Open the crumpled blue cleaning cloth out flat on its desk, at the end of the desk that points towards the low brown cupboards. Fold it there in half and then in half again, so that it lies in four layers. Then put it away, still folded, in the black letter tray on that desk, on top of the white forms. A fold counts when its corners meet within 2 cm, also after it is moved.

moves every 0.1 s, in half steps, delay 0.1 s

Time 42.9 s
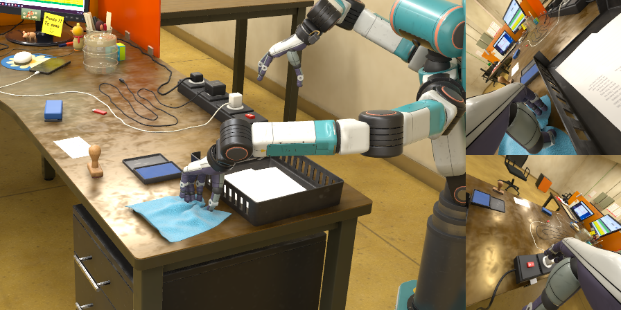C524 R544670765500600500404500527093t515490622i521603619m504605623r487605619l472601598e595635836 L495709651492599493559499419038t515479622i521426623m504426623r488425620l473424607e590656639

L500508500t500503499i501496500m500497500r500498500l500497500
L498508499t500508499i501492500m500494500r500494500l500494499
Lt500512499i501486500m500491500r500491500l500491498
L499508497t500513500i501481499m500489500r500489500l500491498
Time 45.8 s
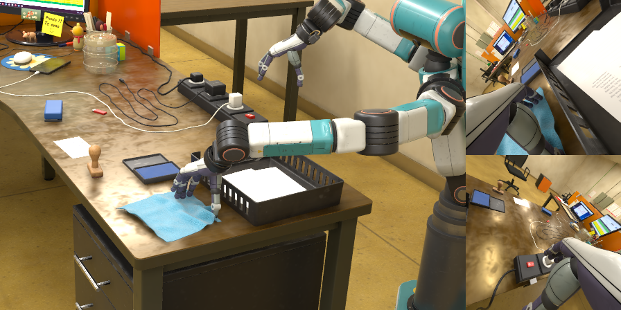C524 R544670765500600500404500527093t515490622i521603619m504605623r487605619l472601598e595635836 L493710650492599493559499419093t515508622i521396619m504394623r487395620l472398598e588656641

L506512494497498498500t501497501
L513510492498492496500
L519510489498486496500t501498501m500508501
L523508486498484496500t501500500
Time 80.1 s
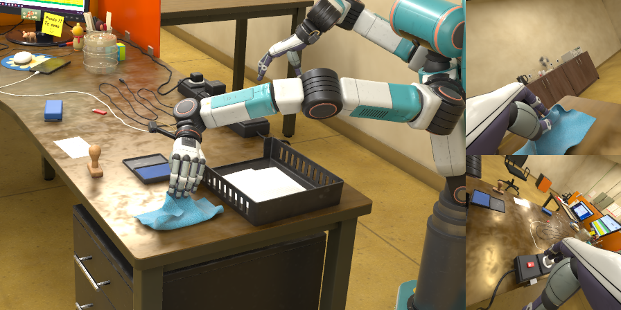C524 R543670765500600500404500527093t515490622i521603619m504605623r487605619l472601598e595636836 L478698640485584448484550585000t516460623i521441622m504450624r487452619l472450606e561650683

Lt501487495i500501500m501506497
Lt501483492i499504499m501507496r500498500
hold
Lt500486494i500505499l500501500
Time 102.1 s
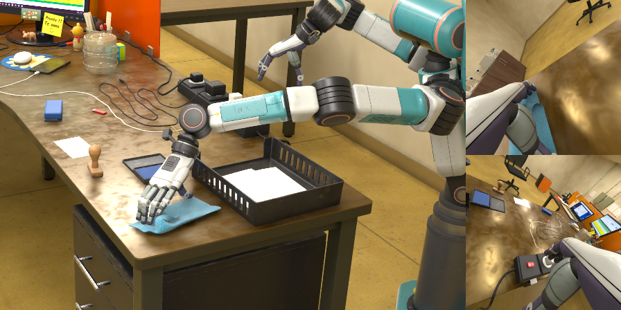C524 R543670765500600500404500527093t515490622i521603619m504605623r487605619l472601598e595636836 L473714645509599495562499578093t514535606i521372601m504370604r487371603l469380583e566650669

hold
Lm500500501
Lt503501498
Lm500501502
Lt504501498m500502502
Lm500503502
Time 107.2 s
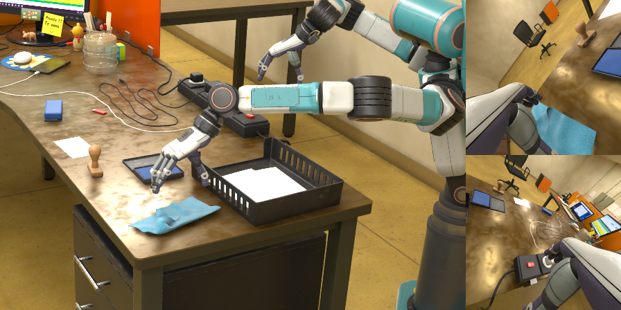C524 R543670765500600500404500527093t515490622i521603619m504605623r487605619l472601598e595636836 L481696646504599486596500527093t515515620i521397619m504398623r488395619l471400599e583640650

L515496503498536499500t500493502m500511500r500511500l500506503
L515498503497536501500t500491502m500511500r500510500l500507503
L516500505499536502500t500490501m500511500r500511500l500508503
L516502505500536500500t500492501i500503501m500511501r500511500l501509503
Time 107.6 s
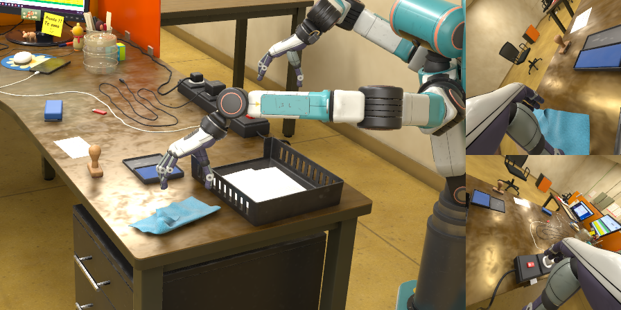C524 R543670765500600500404500527093t515490622i521603619m504605623r487605619l472601598e595636836 L484695647499599484600500496081t515505622i521405621m504413623r488411620l472410604e590644643

L516504505498536499500t500491500i500506501m500511500r500511500l500509503
L516504505497536501500t500490500i500509501m500505500r500504500l500508502
L516506505497536501500t500489500i500510501m500504500r500505500l500502501
L516508505500536500500t500489500i500509501m500502500r500504500l500503501
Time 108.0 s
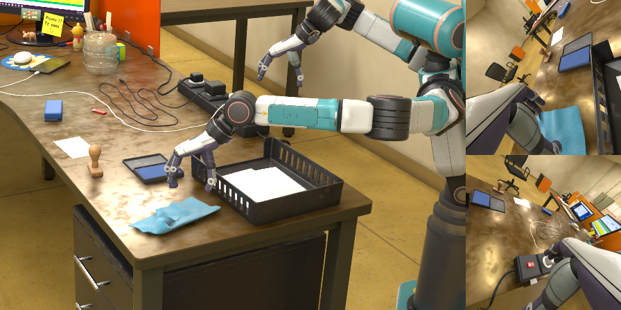C524 R543670765500600500404500527093t515490622i521603619m504605623r487605619l472601598e595636836 L487696648494598483595500468061t515493622i521414623m504422623r488420620l472419607e593648639

L516508505498536499500t500489500i500507500
L516506505497536501500t500491500l500503501
L516506505499536502500t500497500
L516508505498536499500t500498500i500503500
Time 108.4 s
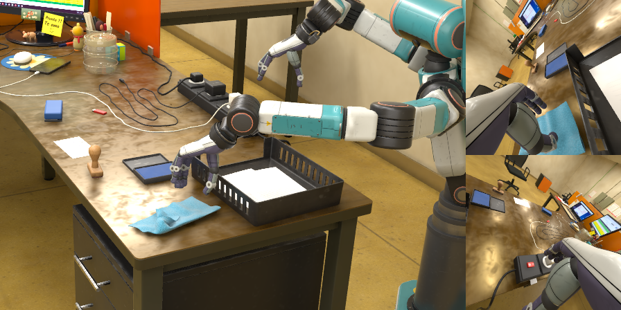C524 R543670765500600500404500527093t515490622i521603619m504605623r487605619l472601598e595636836 L490698649490598484585500447046t515483622i521421623m504424623r488424620l472421607e594650637

L515506507498534499500t500499500
L509502504500520500500t500498499m500502500
L504500500500506500500t500489498i500506500m500504500
Lt500498500i500501500m500501500
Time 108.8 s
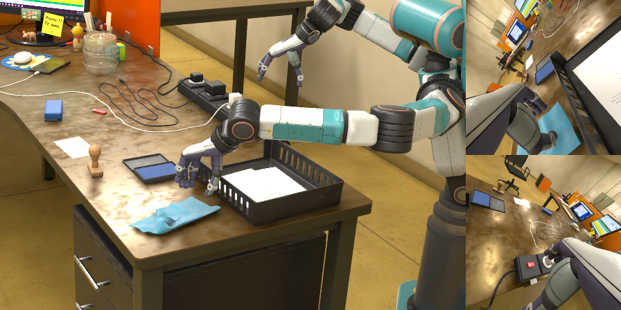C524 R543670765500600500404500527093t515490622i521603619m504605623r487605619l472601598e595636836 L492699650487598485573500431042t515481622i521424623m504425623r488424620l472422607e595652637

Lt500501500m500499500
L500502500
L501522498
L501542498i500499500m500499500
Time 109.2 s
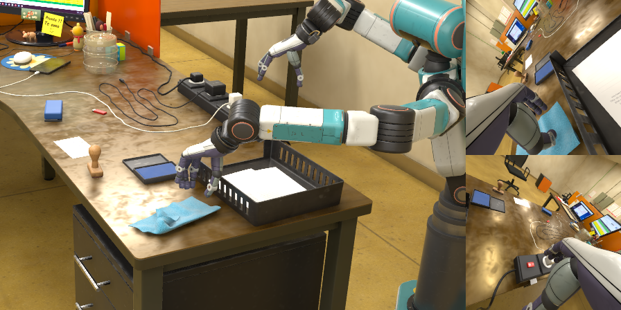C524 R543670765500600500404500527093t515490622i521603619m504605623r487605619l472601598e595636836 L492700650487598485573499431041t515480622i521425623m504425623r488424620l472422607e595652637

L501542498500502500500
L500530500
L500514500
hold
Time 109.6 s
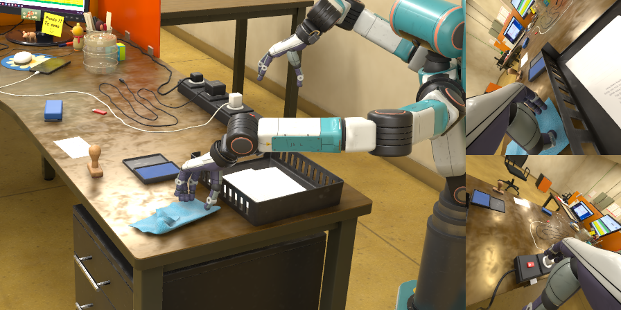C524 R543670765500600500404500527093t515490622i521603619m504605623r487605619l472601598e595636836 L492708650487598485572499431042t515481622i521424623m504424623r488424620l472422607e594655637

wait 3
L501500498
L501502498
L502502501
L502502501
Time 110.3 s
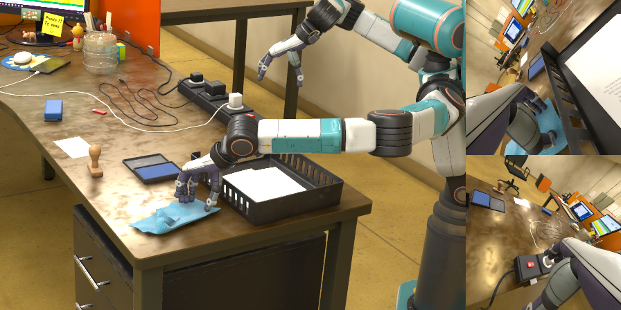C524 R543670765500600500404500527093t515490622i521603619m504605623r487605619l472601598e595636836 L492709650487598485572499431042t515481622i521424623m504424623r488424620l472422607e594655637

hold
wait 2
L501504498501500503500
L501506498506500506500
L501506498506498506500i501500500
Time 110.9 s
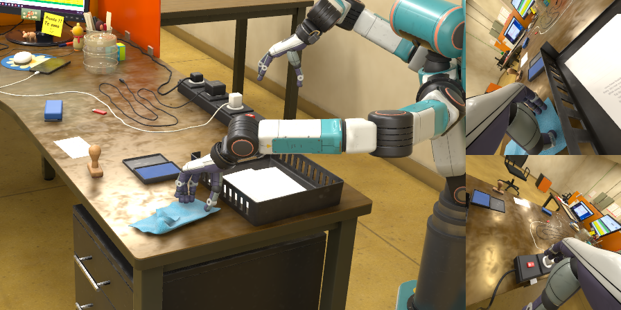C524 R543670765500600500404500527093t515490622i521603619m504605623r487605619l472601598e595636836 L492709650485598486572501431042t515481622i521424623m504424623r488424620l472422607e595656636

L501504498
L501504498502500501500t500500501
hold
hold
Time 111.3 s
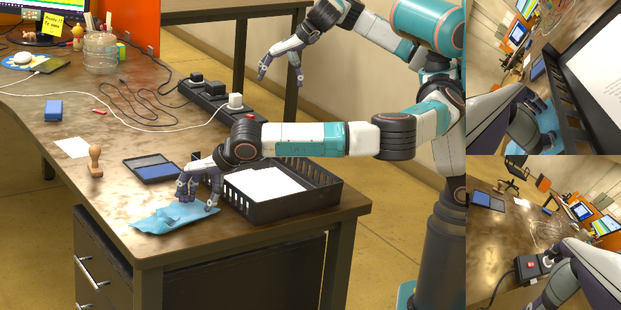C524 R543670765500600500404500527093t515490622i521603619m504605623r487605619l472601598e595636836 L492709650483598488573504431042t515481621i521424623m504424623r488424620l472422607e596656635

L500506500
Li499500500
L499506497500492500500
L497506493500480500500t500499500
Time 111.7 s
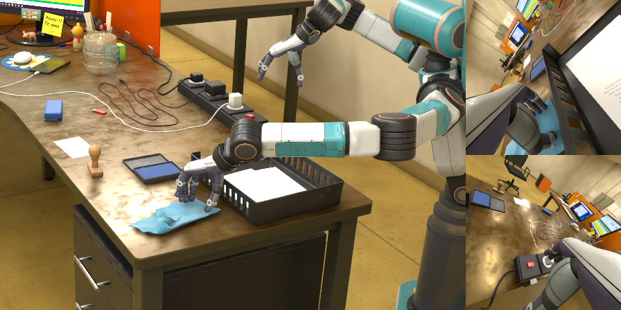C524 R544670765500600500404500527093t515490622i521603619m504605623r487605619l472601598e595636836 L492709650483598488573504432043t515481622i521424623m504424623r488424620l472422607e596656635

L495506492500470500500
L495504492500466500500
L495504492500466500500
L495504492499466502500t501500501
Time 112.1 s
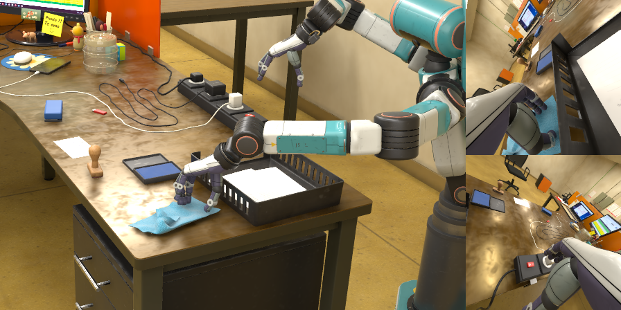C524 R543670765500600500404500527093t515490622i521603619m504605623r487605619l472601598e595636836 L491709649487598485586504450042t514481622i521424623m504424623r488424620l472422607e597655635

L495506492499468502500
L495506490502468501500
L497506486502466501500
L498506484500466500500
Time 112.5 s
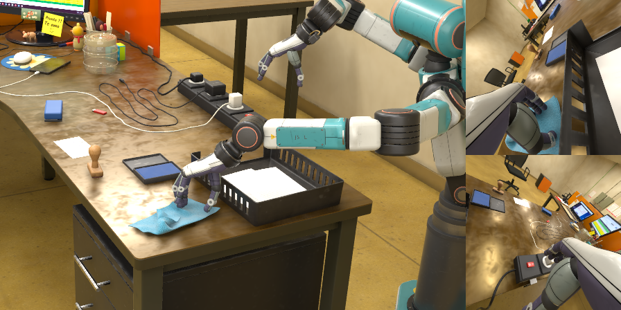C524 R544670765500600500404500527093t515490622i521603619m504605623r487605619l472601598e595636836 L490708647491598482597504475042t515481622i521424623m504424623r488424620l472422607e597653635

L498508484500466500500t501500500
L498508484499466502500t500501500
L499506483499466502500
L500506481500466500500t499501500
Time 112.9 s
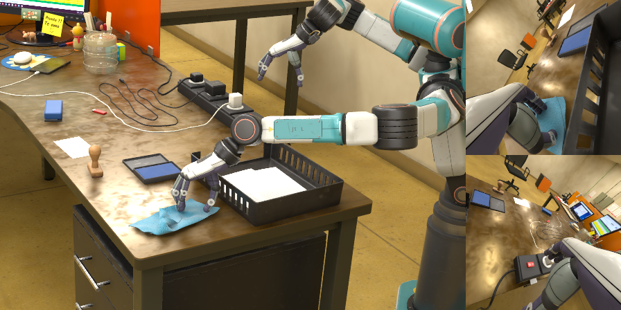C524 R544670765500600500404500527093t515490622i521603619m504605623r487605619l472601598e595636836 L490708644495598480600504497041t516480622i521424623m504424623r488424620l472422607e596651636

L501506479500466500500
L505506477497466501500
L507506474497466501500
L507506474500466500500t498502500
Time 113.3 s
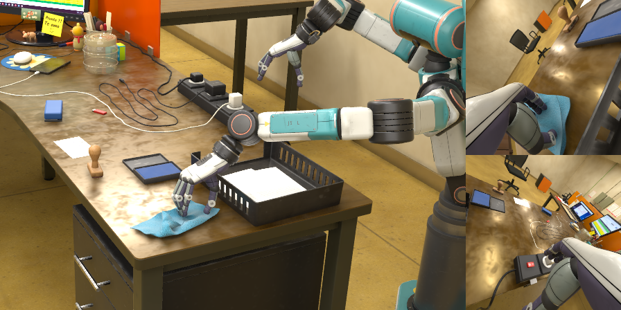C524 R544670765500600500404500527093t515490622i521603619m504605623r487605619l472601598e595636836 L490709640501598480597504525041t516480622i521424623m504424623r488424620l472422607e594648639

L507506474500466500500
L511506472497468501500
L516506465497476501500t499502500
L522506455
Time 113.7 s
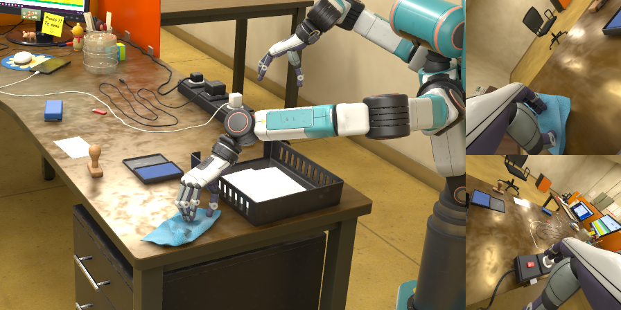C524 R543670765500600500404500527093t515490622i521603619m504605623r487605619l472601598e595636836 L492709635505598480590504544042t515480622i521424623m504424623r488424620l472422607e592647640

L529506447
L532506447500500500500
L525506457t500502501
hold
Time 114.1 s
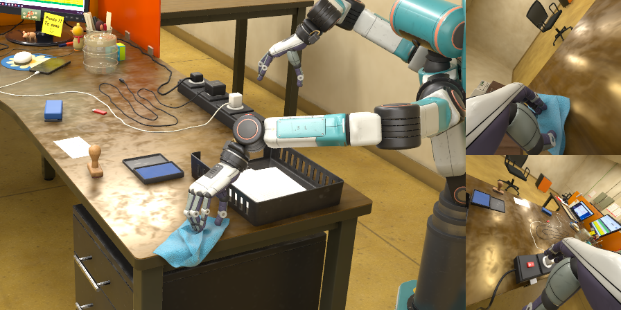C524 R544670765500600500404500527093t515490622i521603619m504605623r487605619l472601598e595636836 L498709624505598481588504547042t515481621i521424623m504424623r488424620l472422607e599651634

L504506493
hold
hold
Lt500502501
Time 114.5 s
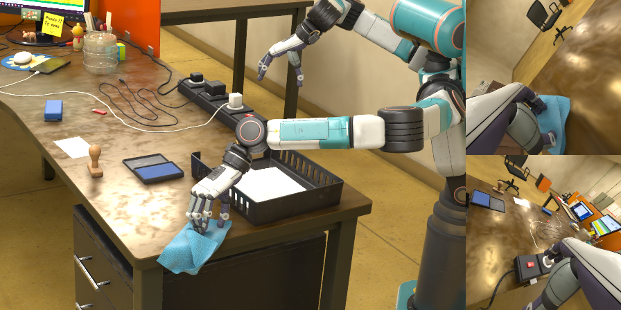C524 R544670765500600500404500527093t515490622i521603619m504605623r487605619l472601598e595636836 L498709623506598480588504547042t515481622i521424623m504424623r488424620l472422607e599651634

hold
hold
hold
hold
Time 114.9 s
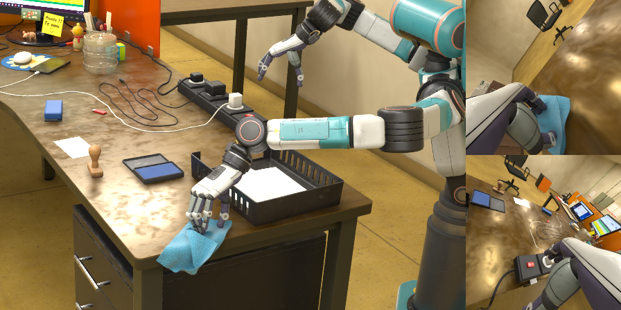C524 R544670765500600500404500527093t515490622i521603619m504605623r487605619l472601598e595636836 L498709623506598480588504547042t515481622i521424623m504424623r488424620l472422607e599651634

hold
hold
L498508503
L489508517500502500500
L479506529
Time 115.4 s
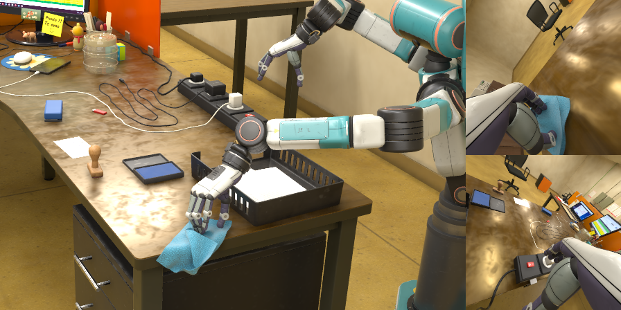C524 R544670765500600500404500527093t515490622i521603619m504605623r487605619l472601598e595636836 L498709624506598480588504547042t514481622i521424623m504424623r488424620l472422607e599651635

L476506534499502502500
L476506534499504502500t505501501
L476506534499504502500t506500501
L480506527t507500501
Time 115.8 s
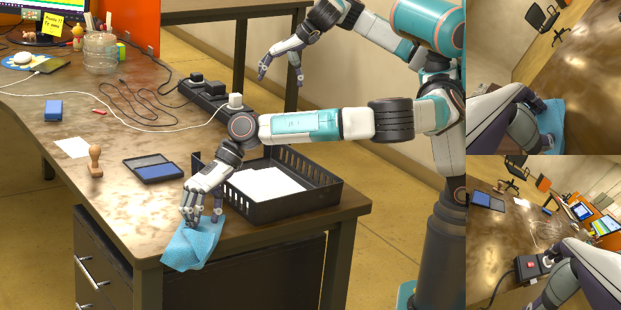C524 R544670765500600500404500527093t515490622i521603619m504605623r487605619l472601598e595636836 L493709631505598480590504544044t511483622i521424623m504424623r488424620l472422607e592647640

L489506517t508499500
Lt508498500
Lt508498500
Lt508498500
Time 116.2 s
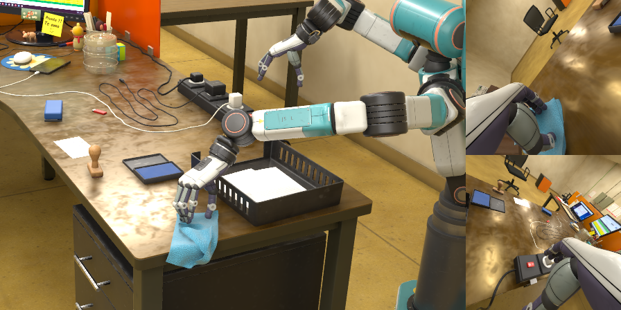C524 R544670765500600500404500527093t515490622i521603619m504605623r487605619l472601598e595636836 L491709634505598480590504544043t513482622i521424623m504424623r488424620l472422607e591646641

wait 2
Lt506499500
L496508502
L488506511
L483506520501498503500
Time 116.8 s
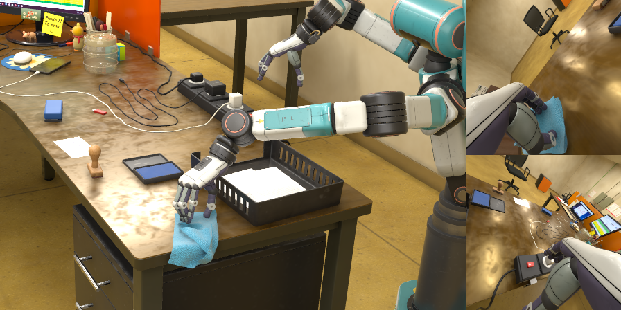C524 R544670765500600500404500527093t515490622i521603619m504605623r487605619l472601598e595636836 L490709635505598480590504544042t516481622i521424623m504424623r488424620l472422607e589646643

L479506522501496503500t505500501
L478506524
L478506524500496500500t504500501
L483506520499496502500
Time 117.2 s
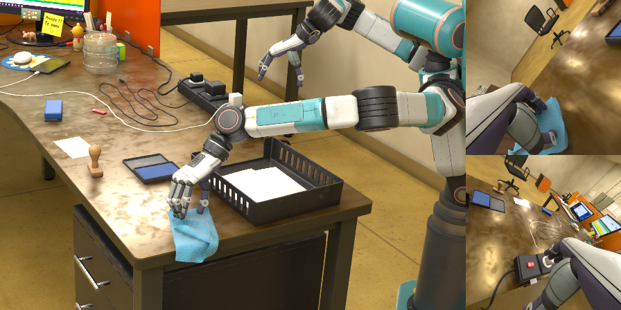C524 R544670765500600500404500527093t515490622i521603619m504605623r487605619l472601598e595636836 L486708639505598480589505545041t516480622i521424623m504424623r488424620l472422607e586644646

L491506511
hold
Lt503501500
hold
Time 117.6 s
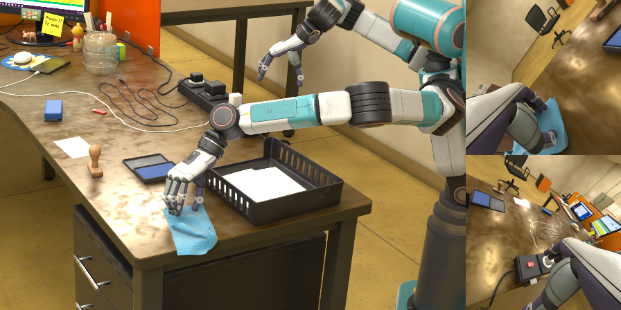C524 R544670765500600500404500527093t515490622i521603619m504605623r487605619l472601598e595636836 L484708642505598480588505546042t516481622i521424623m504424623r488424620l472422607e583644649

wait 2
L504470500502494501500t501500500r500501500l500502500
L507444500502488501500t500495500i500503500m500502500r500505500l500505501
L507450500503478502500t498490498i500505499m500503499l500505501
L507478497503468502500t499487497i500507499m500504499r500505500l500504500
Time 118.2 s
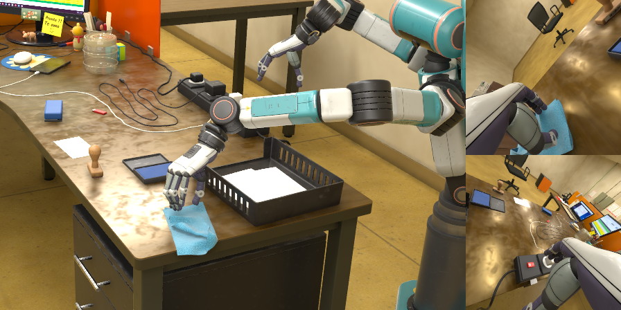C524 R543670765500600500404500527093t515490622i521603619m504605623r487605619l472601598e595636836 L484703642505598481586505550041t517480622i521425623m504424623r488425620l472424607e584642649

L505494496506464502500t499503500i500498500m500499500r500497500l500497500
L508494495506462502500m500498501
L509492497506462502500t499509502
L508494495503462502500
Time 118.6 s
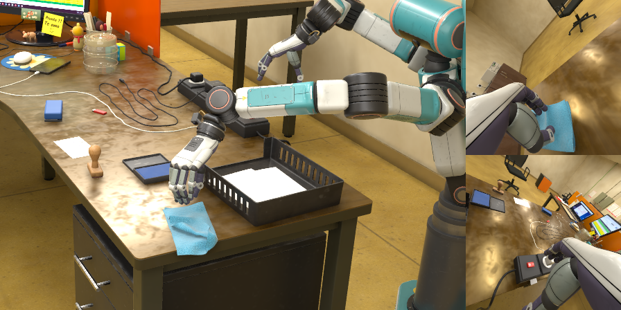C524 R543670765500600500404500527093t515490622i521603619m504605623r487605619l472601598e595636836 L486699641508599488568503574037t515477621i521426623m504425623r488425620l472423607e580639654

L508496495503462502500
L509498497506462502500
L509498497506462502500
L507498497502464504500
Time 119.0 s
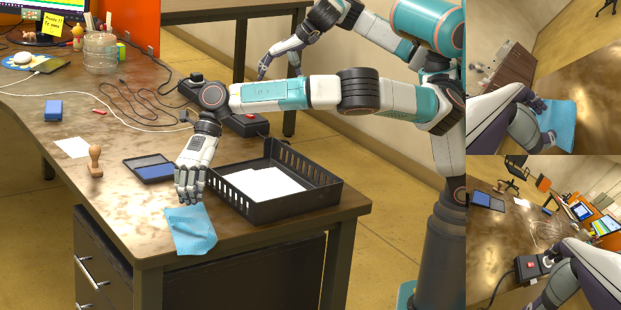C524 R543670765500600500404500527093t515490622i521603619m504605623r487605619l472601598e595636836 L488699641509599495543501590040t515480622i521425623m504424623r488425620l472423607e576639659

L507500497500464504500
L508502498498462503500
L508504498498462503500
L508504498498462503500
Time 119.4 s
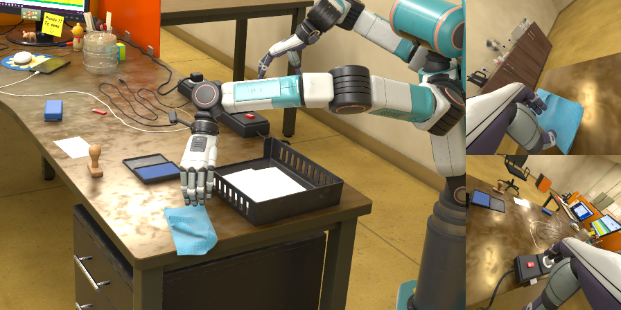C524 R543670765500600500404500527093t515490622i521603619m504605623r487605619l472601598e595636836 L489699640507600497520501598040t515480622i521425623m504424623r488425620l472423607e573640662

L508504498498462503500
L507504497498464503500
L507504497500464504500
L508504498500464504500
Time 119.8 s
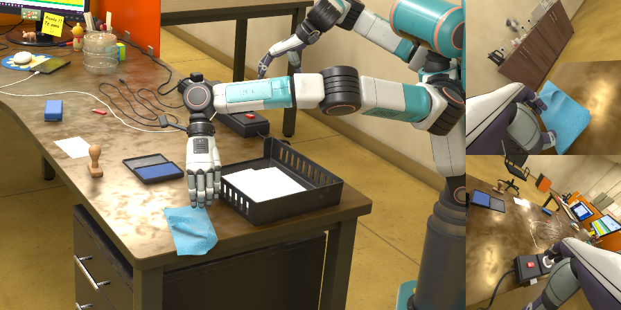C524 R543670765500600500404500527093t515490622i521603619m504605623r487605619l472601598e595636836 L491700640505600498488503599040t515480622i521425623m504424623r488425620l472423607e568645670

L506502499499478502500
hold
hold
hold
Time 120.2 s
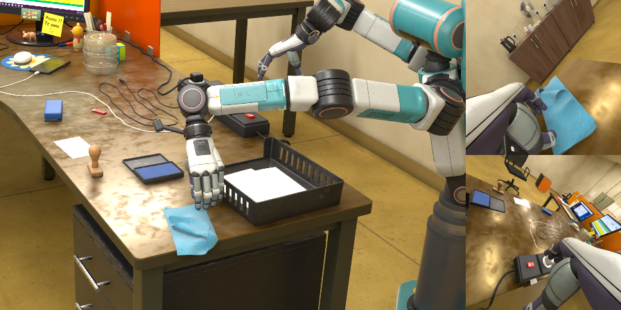C524 R543670765500600500404500527093t515490622i521603619m504605623r487605619l472601598e595636836 L492701639504600498474503597040t515480622i521425623m504424623r488425620l472423607e566647672

L503518502500504500500
L507536504498504499500
L506536502499502497500
L503526499
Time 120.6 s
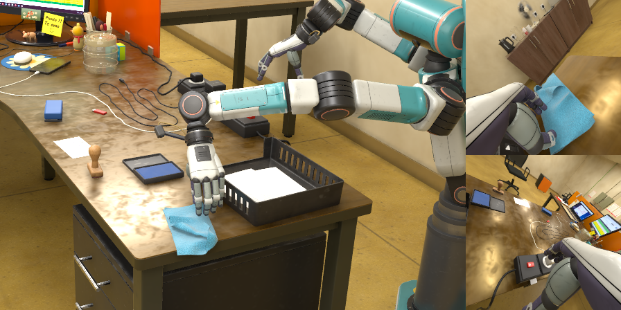C524 R543670765500600500404500527093t515490622i521603619m504605623r487605619l472601598e595636836 L492707640505600497476504597040t515480622i521425623m504424623r488425620l472423607e566648671

L503512499500502500500
hold
L501500498500500500500
L500500500
